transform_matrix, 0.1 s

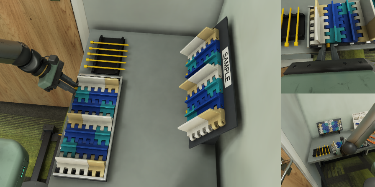R 267 415 845, 64 0 -77, 1 -100 0, 15. Base. Camera 570 -123 1695, -5 53 -84, 99 10 0
matrix: 0.766 0.005 0.643 0.267 0.007 -1.000 0.000 0.415 0.642 0.005 -0.766 0.845; gripper: 0.015
base: 0.000 0.000 0.000

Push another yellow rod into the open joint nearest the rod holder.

matrix: 0.765 0.005 0.644 0.257 0.007 -1.000 0.000 0.423 0.644 0.005 -0.765 0.858; gripper: 0.016
